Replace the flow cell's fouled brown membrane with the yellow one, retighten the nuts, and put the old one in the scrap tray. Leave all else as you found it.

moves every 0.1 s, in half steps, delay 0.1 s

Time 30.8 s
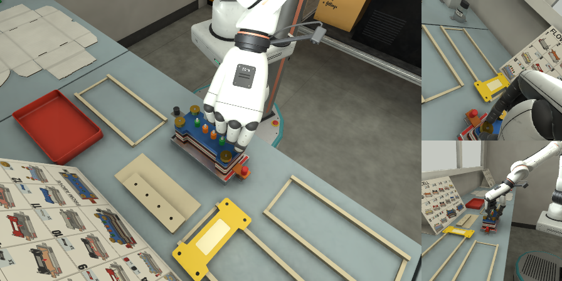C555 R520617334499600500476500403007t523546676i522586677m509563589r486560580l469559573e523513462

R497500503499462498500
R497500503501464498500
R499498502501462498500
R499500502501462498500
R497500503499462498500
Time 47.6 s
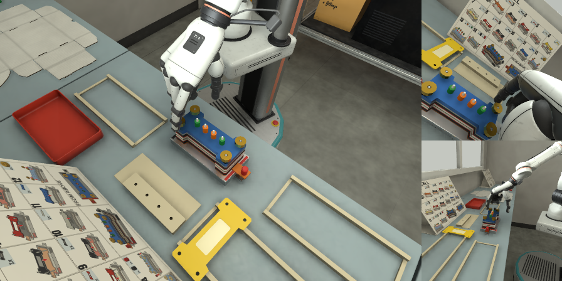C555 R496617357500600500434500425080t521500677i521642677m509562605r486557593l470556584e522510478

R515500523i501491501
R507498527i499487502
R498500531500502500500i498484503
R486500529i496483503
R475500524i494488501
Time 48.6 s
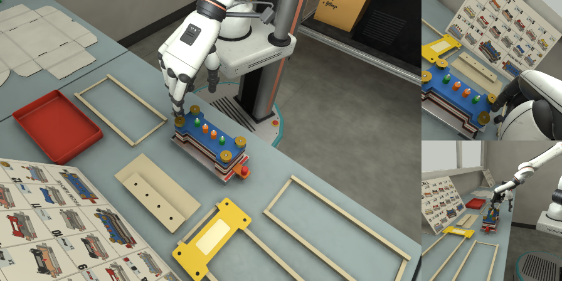C555 R493617362500600500434500424067t521501677i519616679m509562605r486557593l470556584e522509484

R500498471i499519498
R512498472i501519498
R523498477i503511498
R524498494i505503500
R523498506i504498501
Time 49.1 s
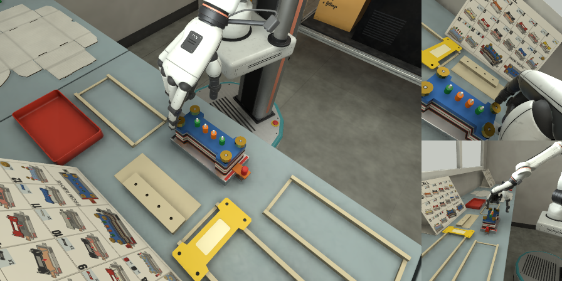C555 R495617356500600500434500425079t521501677i519641676m509562605r486557593l470556584e522510479

R519498515i503495501
R515498523i501491502
R509500529i500487502
R498500531i497483503
R486500529i497480503
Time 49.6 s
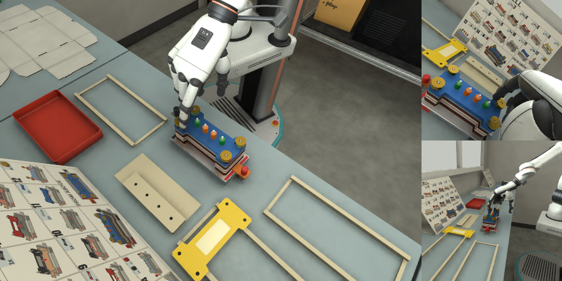C555 R499616360500600499436499423081t521500677i528644676m509562605r486557593l470556584e522509482

R476502527i494484502
R469504516i493490501
R466504501i492500500
R475500487i495506499
R481498480i496512499
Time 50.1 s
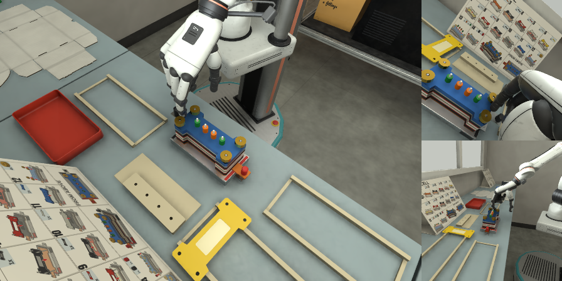C555 R494617363500600500435500424068t521500677i521617679m509562605r486557593l470556584e522509485

R490498476i499516498
R499500473i500519498
R510498472i501519498
R521500477i503511499
R524498494i504503500
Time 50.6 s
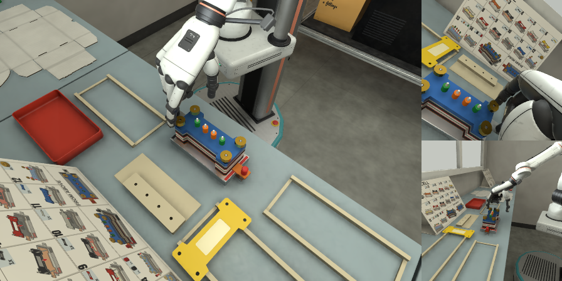C555 R493617357500600500434500425078t521501677i518638677m509562605r486557593l470556584e521510479

R525498507i504499500
R518498517i503495501
R513500522i501492502
R505500526i498489502
R496502530i497487502
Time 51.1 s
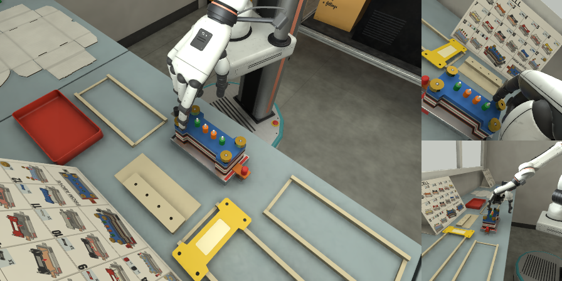C555 R499617359499600499435499424080t521500677i526641677m509562605r486557593l470556584e522509481

R484500529i497488502
R475500522i495489501
R467502514i493495500
R469500498i494503499
R477498487i495508499
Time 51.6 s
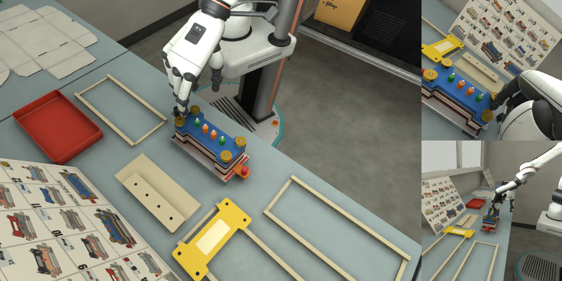C555 R495617364500600499435499424069t521500677i523620679m509562605r486557593l470556584e522509486

R481498478i496512499
R484498469i499513498
R487500463i501511498
R492500475i503505499
Ri503500501
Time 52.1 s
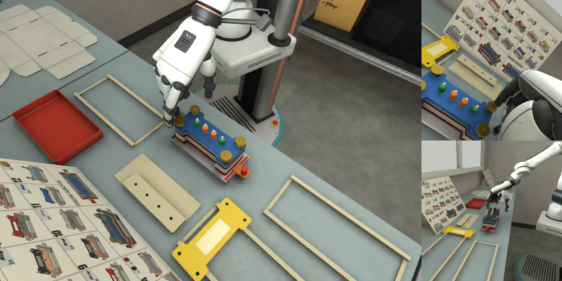C555 R491617357500600500434500425076t521501677i518634677m509562605r486557593l470556584e521510479

R498496501i503497501
hold
hold
hold
R499484502
R499470502
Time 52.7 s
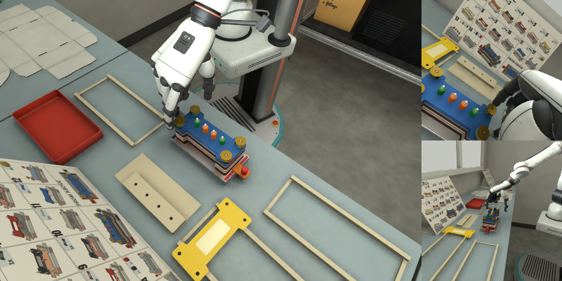C555 R490617356500600500434500425075t521500677i521632678m509562605r486557593l470556584e521510478

R505456497
R517452492
R544462475
R571476459
R587492449
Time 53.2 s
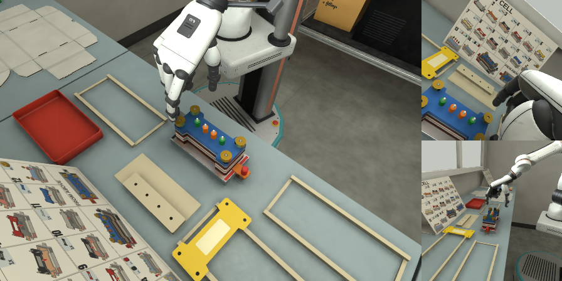C555 R495606353500600499434499425075t521500677i521632678m509562605r486557593l470556584e522510479

R587502447
R572516456
R554526471
R529532485
R509534496
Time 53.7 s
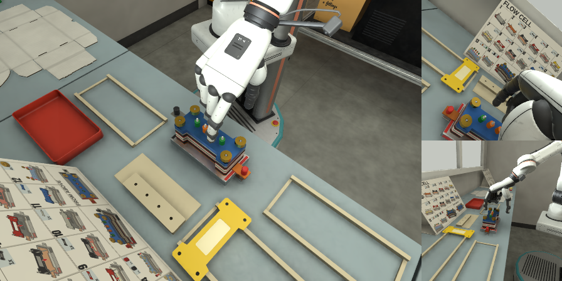C555 R516609341499600500434500425075t521500677i521632678m509562605r486557593l470556584e524512466

R498534501
R497528503
R497514503
hold
hold
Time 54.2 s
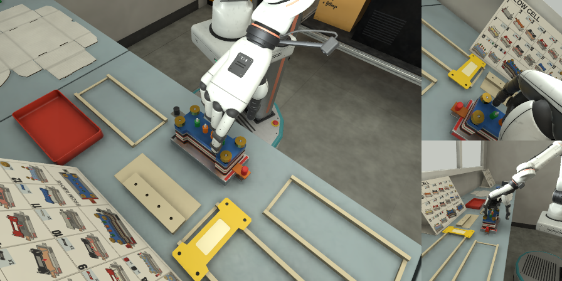C555 R517617340500600500434500425075t521500677i521632678m509562605r486557593l470556584e525513463

hold
R505498489
R511498476
R512500472
R513498475
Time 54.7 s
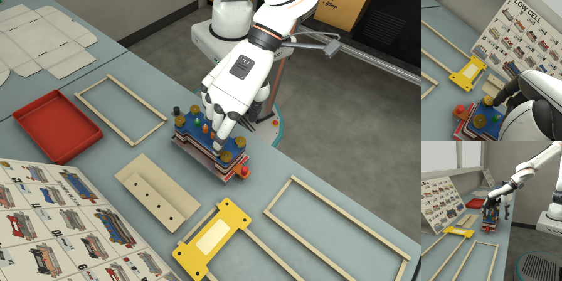C555 R518617337500600500434500425075t521500677i520632678m509562605r486557593l470556584e525513461

R520498481i502499501
R525498490i503497501
R527498501i502495502
R525498509i502492502
R522500518i501489502
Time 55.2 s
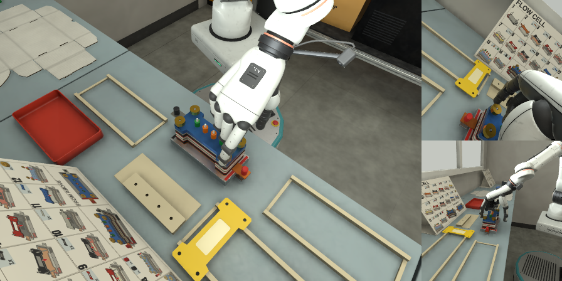C555 R522616333500600500434500425079t521500677i521639677m509562605r486557593l470556584e527515456

R518502526i501486502
R508502531i499484502
R495502532i498485502
R482504526i497491500
R476504520
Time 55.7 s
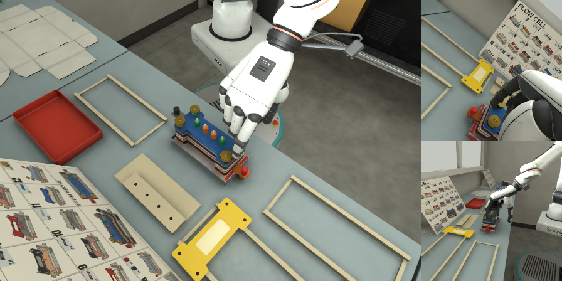C555 R526616337499600499436499423072t521500677i526626679m509562605r486557593l470556584e527513461

R476500506i496502499
R476498496i496506499
R478498488i496510499
R482498481i498515499
R493498473i500518499
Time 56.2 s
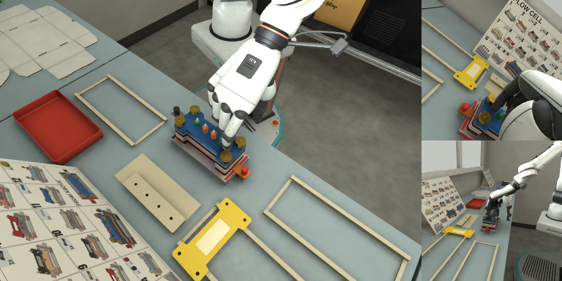C555 R520617339500600500434500425067t521501677i519617679m509562605r486557593l470556584e526513462

R504498470i501521498
R518498472i503521498
R525498484i505509499
R523498500i504502500
R520498510i502496501
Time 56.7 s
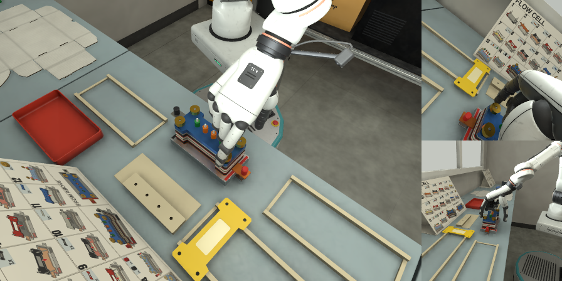C555 R522617333500600500434500425080t521501677i520641676m509562605r486557593l470556584e527515456

R518498517i501492502
R515498523i499488502
R507500529i498485503
R495502532i497483503
R483504531i496483502
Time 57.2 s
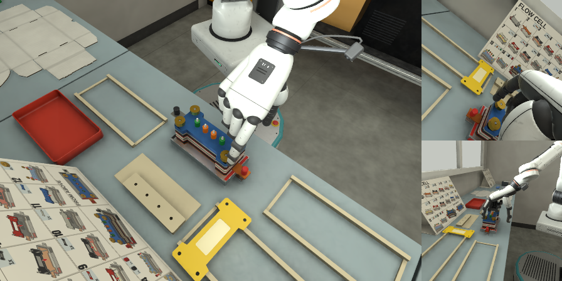C555 R526616336500600499436499423080t521500677i526642677m509562605r486557593l470556584e527514460

R473506524i493488500
R468504510i493497499
R472498495i497502499
R479498486i498506500
R485498479i499511500
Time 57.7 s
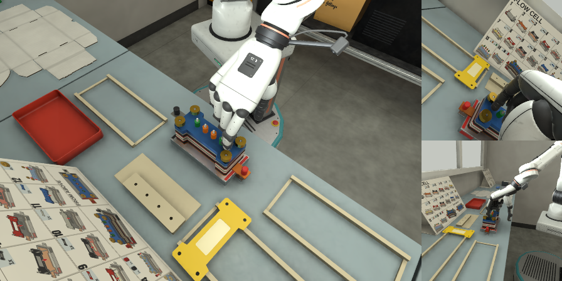C555 R521617340500600500435500424069t521500677i520619679m509562605r486557593l470556584e526513463

R495498474i501515499
R504498472i502516498
R518498472i503515498
R526498482i505507500
R525498499i505501501
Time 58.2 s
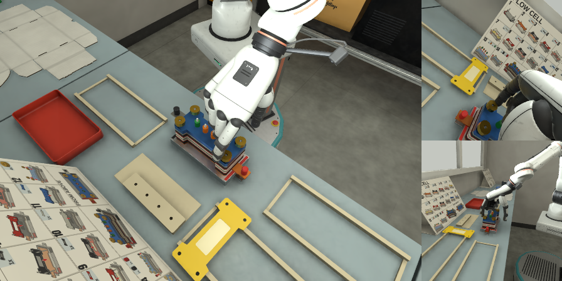C555 R520617334500600500433500426078t521501677i518637676m509562605r486557593l470556584e526515457

R522498510i503497501
R520498518i502493501
R516498523i500490502
R507498527i498486502
R496500530i498484503
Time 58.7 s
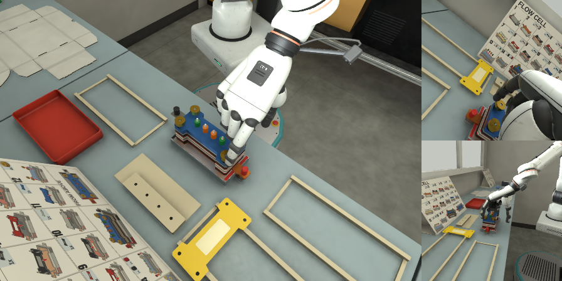C555 R526617335500600499435499424081t521500677i526644676m509562605r486557593l470556584e527514459

R482500528i494486502
R473502522i493492501
R468504510i492498499
R472500495i496503499
R477498485i497508499
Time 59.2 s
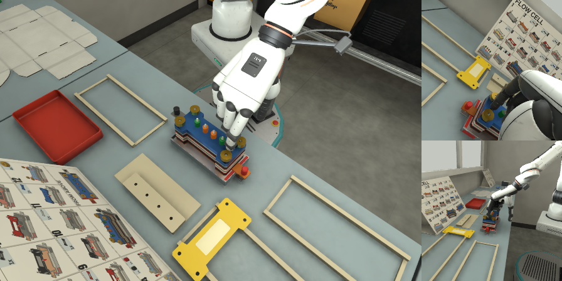C555 R522617340500600499435499424070t521500677i522621679m509562605r486557593l470556584e526513463

R483500479i499512499
R493500473i501516498
R504498472i502518498
R518498472i503517498
R525498484i505507500
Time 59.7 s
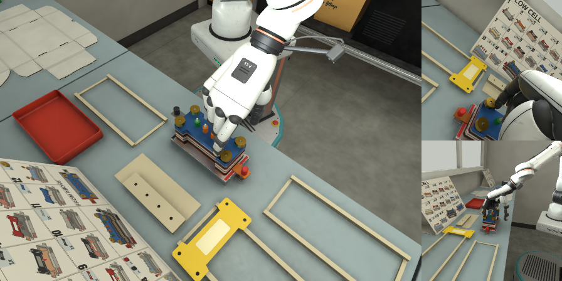C555 R519617335500600500433500426076t521501677i517633677m509562605r486557593l470556584e526514458

R525496499i504501501
R522496510i503497501
R518498517i501494501
R513500522i500490502
R505498526i498487502
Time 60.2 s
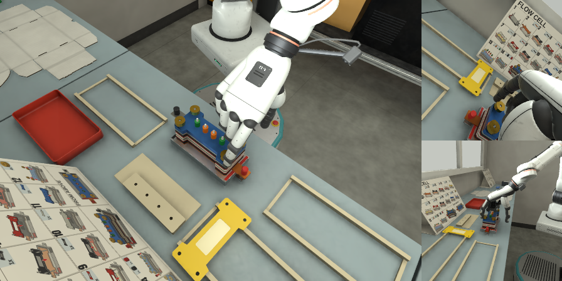C555 R525617334500600500434499425081t521500677i524644676m509562605r486557593l470556584e527514458

R496500530i498484503
R484500527i496485502
R474502520i495490501
R469502506i496499499
R472500495i495503499
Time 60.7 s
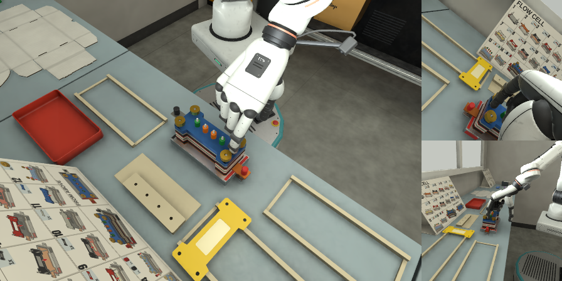C555 R524616340500600499435499424071t521500677i524623679m509562605r486557593l470556584e526513463

R477500485i495509499
R482500476i497514499
R486500467i500516499
R488500461i501517498
R495500474i503508499
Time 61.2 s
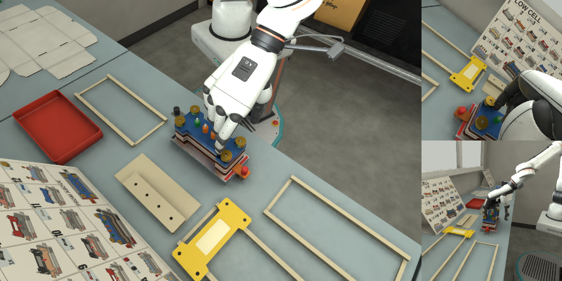C555 R518616336500600500433500425074t521501677i517630678m509562605r486557593l470556584e525514459

Ri503501500
R497496503i502496501
hold
R499496502
R499482502
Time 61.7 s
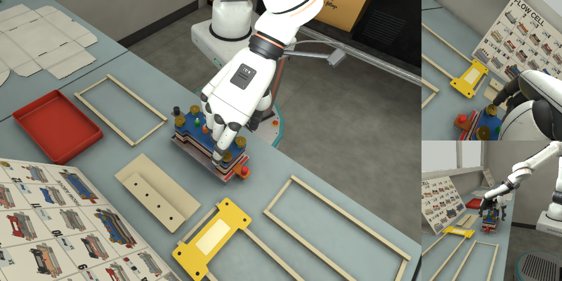C555 R518617332500600500434500425076t521500677i521633678m509562605r486557593l470556584e525515456

R501468504
R505456512
R513450522
R531460552
R546482581
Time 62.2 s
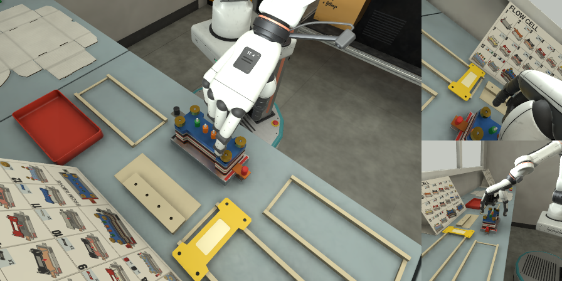C555 R519608334500600499434499425075t521500677i521632678m509562605r486557593l470556584e525513461

R547504585
R539522569
R522536539
R506540514
R499538504
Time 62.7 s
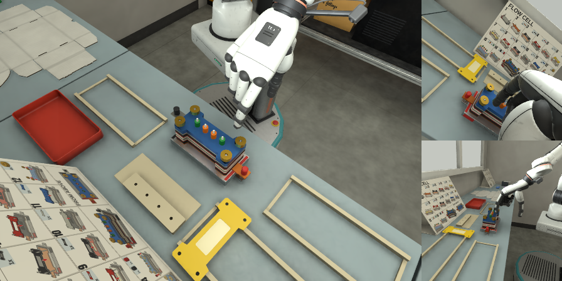C555 R530610352499600498434498425075t521500677i521632678m509562605r486557593l470556584e525510475

R499530504
R499514502
R498504501
hold
hold
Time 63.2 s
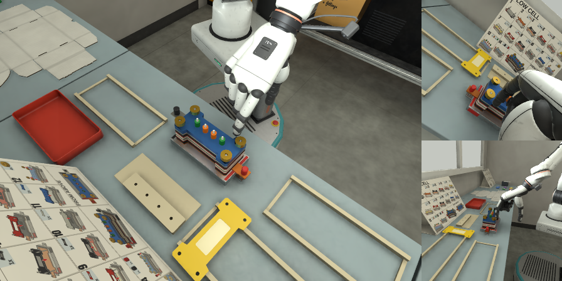C555 R529617352500600500434500425075t521500677i521632678m509562605r486557593l470556584e526510473

R494498490
R491498479
R491500473
R493498471i501502500
R498500470i503507500
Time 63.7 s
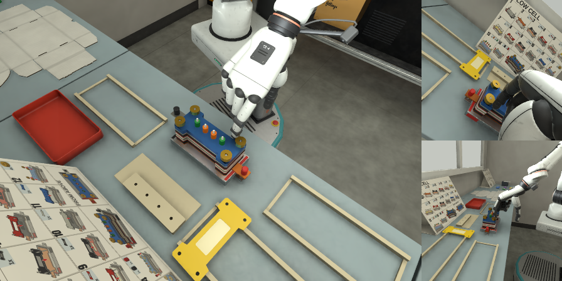C555 R528617348500600500434500425072t521500677i518626678m509562605r486557593l470556584e526511470

R505500472i504507500
R516498479i506503500
R522496489
R525496501i503496501
R527496507i502493501
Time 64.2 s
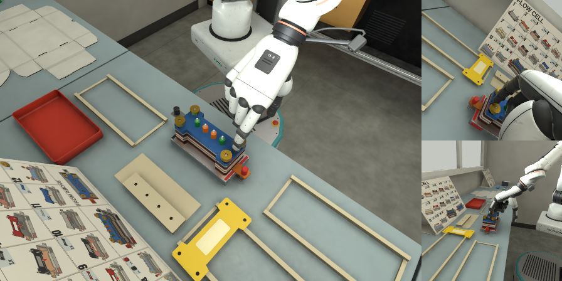C555 R530617343500600500434500425079t521501677i523639677m509562605r486557593l470556584e527512464

R522496517i501490502
R516498523i499488502
R507500529i498487502
R495502532i498488501
R484500527i497493500
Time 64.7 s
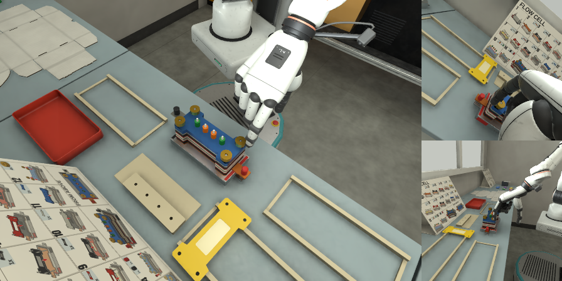C555 R535616346500600499436499424074t521500677i527630679m509562605r486557593l470556584e528512467

R476502520i495497500
R474502505i495502499
R474500495i495506499
R477500485i495511499
R481500478i496516499
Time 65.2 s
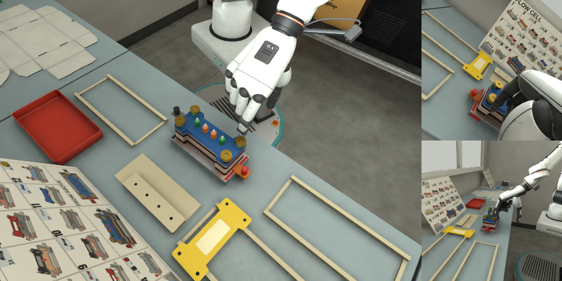C555 R529616349500600500435500424068t521501677i521617679m509562605r486557593l470556584e526511470

R492500475i499519498
R504500472i501521497
R515498477i503513498
R522496487i504504500
R523498500i503500501
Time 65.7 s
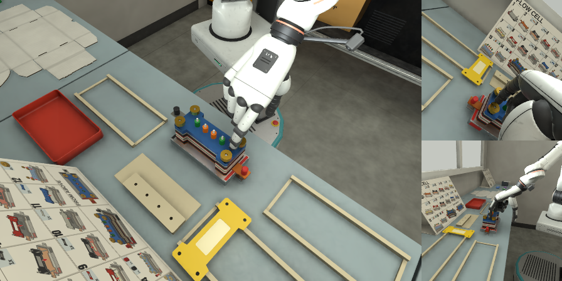C555 R529617343500600500434500425079t521501677i519640676m509562605r486557593l470556584e527512465

R523498508i502496501
R518496517i502493502
R514498525i501490502
R507500529i499486503
R496502530i497483503
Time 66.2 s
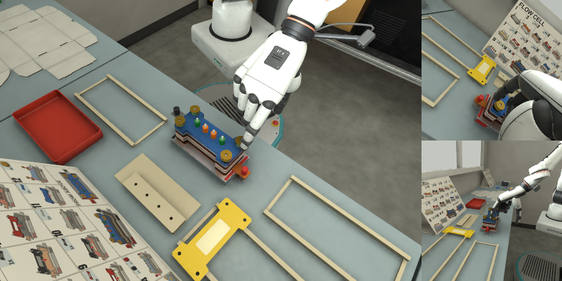C555 R534616345499600499435499424082t521500677i526645676m509562605r486557593l470556584e528512466

R484504527i497481503
R475508524i493482502
R469508516i491481501
R464510509i487482501
R464510503i486483500
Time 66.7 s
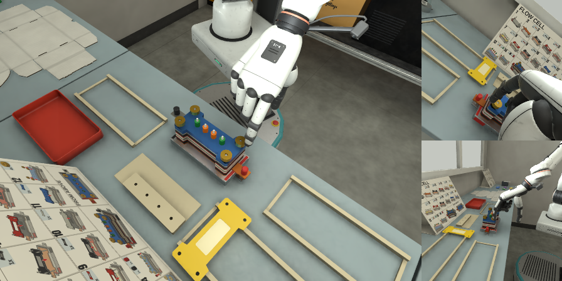C555 R533615347500600497439498421076t521500677i532634679m509562605r486557593l470556584e526511471

R465512499i485486499
R472514495i484489499
R485514494i487488499
R507514489
R519514493i497497500
